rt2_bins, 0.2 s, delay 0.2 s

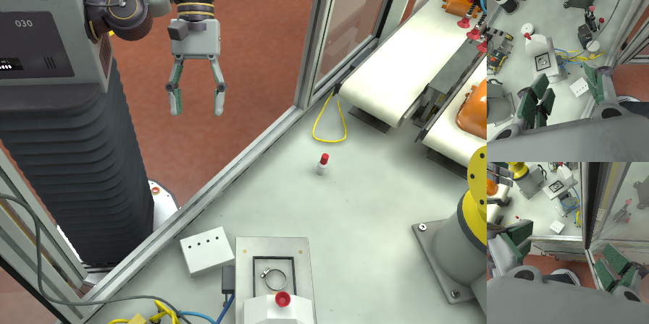R 417 18 1480, 34 65 -68, 59 -71 -38, 112. L 417 420 1447, 65 -4 -76, -10 -99 -4, 64. Camera 951 439 1989, -59 8 -80, 9 100 3

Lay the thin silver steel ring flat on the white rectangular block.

0 128 128 128 128 128 128 0 149 138 110 130 122 149 110
